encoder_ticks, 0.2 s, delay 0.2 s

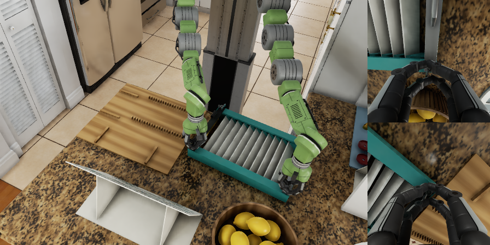R joints -30 40 29 25 38 -114 120, 588 97 77, 0 1 -100, 61 -79 -1, 0, tips 18 -6 145, 18 3 146, -18 5 147, -18 -4 146. L joints 29 57 6 27 146 109 23, 622 491 80, 0 -1 -100, 5 100 -1, 0, tips 20 0 145, 18 -8 145, -18 2 142, -18 9 147. Torso joints 846. Base. Camera 1360 385 1053, -64 -28 -72, -43 90 3
1707,2499,2374,2334,2480,751,3412,0,18,-6,145,18,3,146,-18,5,147,-18,-4,146,2374,2701,2112,2351,3704,3285,2313,0,20,0,145,18,-8,145,-18,2,142,-18,9,147,846,0,0,2048

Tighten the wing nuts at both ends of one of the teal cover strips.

1707,2492,2393,2318,2477,757,3520,0,18,25,123,18,-40,109,-18,-40,108,-18,40,108,2374,2713,2098,2342,3708,3270,2312,0,18,-28,122,18,35,112,-18,36,114,-18,-38,109,845,0,0,2048
